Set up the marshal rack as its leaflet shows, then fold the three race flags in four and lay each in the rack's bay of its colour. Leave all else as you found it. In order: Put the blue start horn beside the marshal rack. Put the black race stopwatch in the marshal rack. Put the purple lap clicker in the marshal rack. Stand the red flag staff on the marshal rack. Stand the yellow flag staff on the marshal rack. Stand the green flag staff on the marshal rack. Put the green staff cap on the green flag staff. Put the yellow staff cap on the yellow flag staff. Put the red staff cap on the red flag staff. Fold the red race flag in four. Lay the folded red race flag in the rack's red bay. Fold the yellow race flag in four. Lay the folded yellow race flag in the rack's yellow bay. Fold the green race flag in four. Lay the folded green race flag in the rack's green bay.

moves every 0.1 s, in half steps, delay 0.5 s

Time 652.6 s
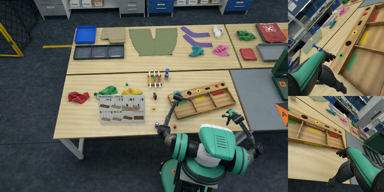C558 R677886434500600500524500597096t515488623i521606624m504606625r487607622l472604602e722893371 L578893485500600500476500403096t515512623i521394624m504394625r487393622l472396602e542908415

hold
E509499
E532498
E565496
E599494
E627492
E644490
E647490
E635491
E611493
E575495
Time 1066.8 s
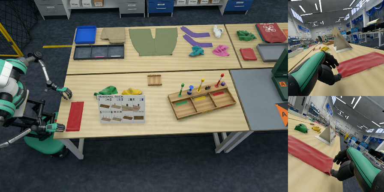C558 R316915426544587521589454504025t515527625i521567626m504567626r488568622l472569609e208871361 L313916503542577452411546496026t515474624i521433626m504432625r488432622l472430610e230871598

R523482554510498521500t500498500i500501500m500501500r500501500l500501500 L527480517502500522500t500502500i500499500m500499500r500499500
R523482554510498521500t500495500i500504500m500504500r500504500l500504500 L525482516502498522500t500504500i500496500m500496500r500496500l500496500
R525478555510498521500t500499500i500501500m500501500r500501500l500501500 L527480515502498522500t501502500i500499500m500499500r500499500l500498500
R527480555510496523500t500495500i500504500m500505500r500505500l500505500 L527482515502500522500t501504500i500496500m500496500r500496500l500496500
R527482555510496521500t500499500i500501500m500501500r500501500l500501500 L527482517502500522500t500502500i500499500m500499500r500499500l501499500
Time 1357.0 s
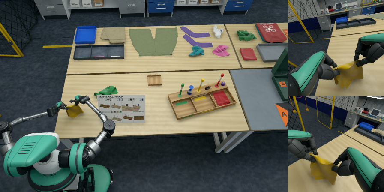C558 R344895475461591483459500591000t515539625i516553626m507545562r490543556l478542551e432856399 L325896466539590517540500408000t514461625i516448626m506455563r490457556l478458551e243839392

R501470448500518500500t503529487i506472486 L498470464500520500500
R498470450498518500500t504533485i507468484 L496470464500520500500
R496472450498518500500t504536482i507466481 L494470464500518500500
R496472450500516500500t505540479i508463478e512482493 L494468464500518500500
R496470450500518498500t505541477i508462476 L494470464498518500500
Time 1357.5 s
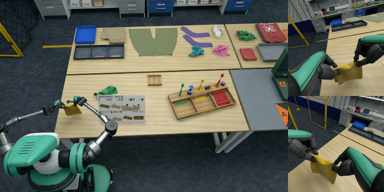C558 R344887468459591488472500596000t515539625i516553626m507545562r490543556l478542551e438852397 L324887462541590513529500404000t514461625i516448626m506455563r490457556l478458551e238835388

R496470452500516498500t505539480i508464479 L494472466498518500500
R498480468498510500500t504533485i506469484 L495480478500512500500
R499492488498504500500t504536482i507466481
Rt503530487i505472487
Rt502522491i504480491m500500499l500501500
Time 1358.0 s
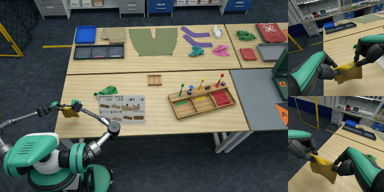C558 R344880455458590495488499599000t515538626i517552626m507545562r490543556l478542551e443849393 L323879453542590506513501401000t514461625i516448626m506455563r490457556l478458551e232833381

hold
hold
Rm500500501
Rt502522492l500499500
hold
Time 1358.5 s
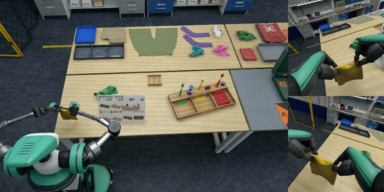C558 R344876449458591498496500600000t515538626i517552626m507545562r490543556l478542551e444847393 L322875448542591502504501400000t514461625i516448626m506455563r490457556l478458551e229832378

hold
hold
hold
hold
hold
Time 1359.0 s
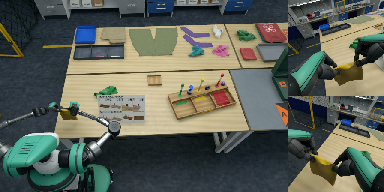C558 R344876449458591498496500600000t515538625i516553626m507545562r490543556l478542551e443847393 L322875448542591502505500400000t514461625i516448626m506455563r490457556l478458551e229832378

hold
hold
hold
hold
hold
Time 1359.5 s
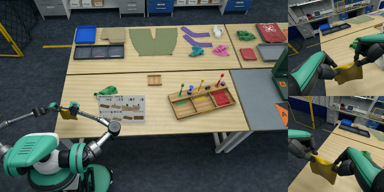C558 R344876449458591498496500600000t515538625i516553626m507545563r490543556l477542550e443847393 L322876448542591502505500400000t514461625i516448626m506455563r490457556l478458551e229832378

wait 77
R498500500500500490500 L500510500500500490500
R496498498501500480500 L500520500501500478500e485516481
R494496498501500474500 L498526500499500472500
R494496500501500474500 L496526500501500472500
R496498500501500472500 L498526500501500474500
R498498500501500474500 L504526498501500474500
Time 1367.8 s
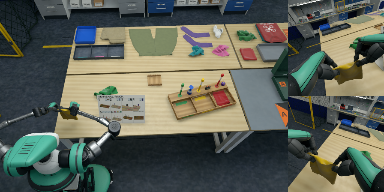C558 R344876449458591498496500600000t515538625i516553626m507545563r490543556l477542550e443847393 L322876448542591502505500400000t514461625i516448626m506455563r490457556l478458551e229832378

R498498498501500474500 L506526500501500474500
R498498500501500474500 L506526500501500474500
R496498500501500474500 L506524500501500476500
R494498500501500476500 L508520498501500478500
R496500498501500478500 L510520500501500478500
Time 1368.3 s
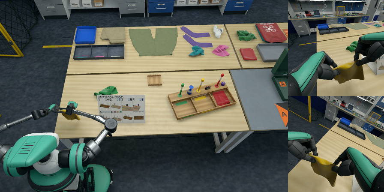C558 R343876449477597499496500600000t515538625i516553626m507545563r490543556l477542550e436843399 L323881448560580503504500400000t514461625i516448626m506455563r490457556l478458551e225837373

R498500498501500480500 L510520500501500478500t506460478i508538477
R498498498501500486500e482484509 L506514500501500486500t504471486i505527486m500500502r500501502l500501501
R498498500 Lt502495496i501503497m500501507r500501504l501501503
Lt501513499i498483501m500500508r500503507l501503506
Lt501515499i498481499m500500506r500502508l501502507
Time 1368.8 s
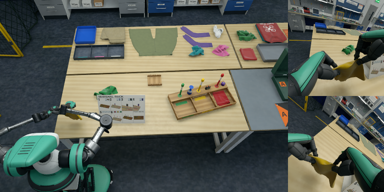C558 R343875449499600500496500600000t515538625i516553626m507545563r490543556l477542550e428839404 L325887448576565503504500400000t514461625i516448626m506455563r490457556l478458551e223844370

Lt500517500i498482499
Lt500507500i500494499m500500502r500500502
Lm500500502r500500501l500500501
Li500502501
Lm500500502
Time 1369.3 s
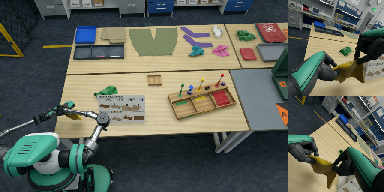C558 R343875449509600500496500600000t515538625i516553626m507545563r490543556l477542550e424837406 L326889448582557503504500400000t515462624i517445625m506456569r490459560l479460554e223848369

Lt500499500
Lm500501501
hold
hold
hold
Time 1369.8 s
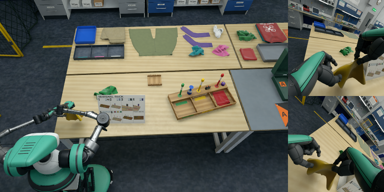C558 R343875449509600500496500600000t515538625i516553626m507545563r490543556l477542550e424837406 L326889448582557503504500400019t515477624i515430625m506456573r490460566l479461559e223848369

hold
hold
hold
hold
hold
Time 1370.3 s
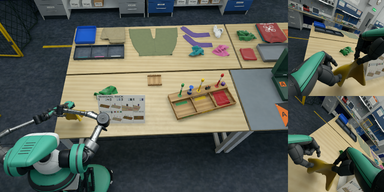C558 R343875449509600500496500600000t515538625i516553626m507545563r490543556l477542550e424837406 L326889448582557503504500400017t515476624i515431626m506457574r490460566l479461559e223848369

hold
hold
hold
hold
hold
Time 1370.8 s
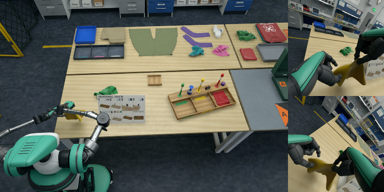C558 R343875449509600500496500600000t515538625i516553626m507545563r490543556l477542550e424837406 L326889448582557503504500400017t515476624i515431626m506457574r490460566l479461559e223848369

hold
hold
hold
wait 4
L482494495t500504501i500496500e493486488
L462492492t500508501i500492500e483476473
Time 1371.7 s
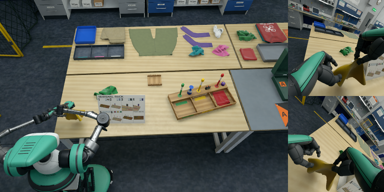C558 R343875449509600500496500600000t515538625i516553626m507545563r490543556l477542550e424837406 L326889448582557503504500400017t515476624i515431626m506457574r490460566l479461559e223848369

L438494491t500507500e476468459
L430500491e476468457
L450500496e483476469
Lt500501500e494490490
L500500500500500500500
R502500500
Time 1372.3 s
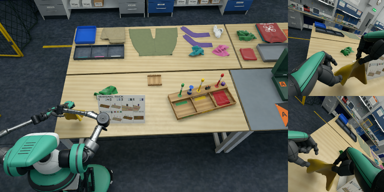C558 R343875449509600500496500600000t515538625i516553626m507545563r490543556l477542550e424836406 L322888447582557503504500400025t515481625i515425626m506457574r490460566l479461559e222845367

hold
hold
hold
hold
hold
